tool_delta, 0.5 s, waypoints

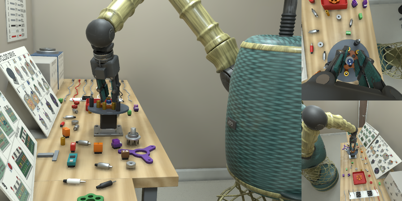R -131 240 1066, 10 91 39, 97 1 -26, 28. Camera 375, 1 23 97, 100 -5 0

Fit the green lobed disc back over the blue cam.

R519500457
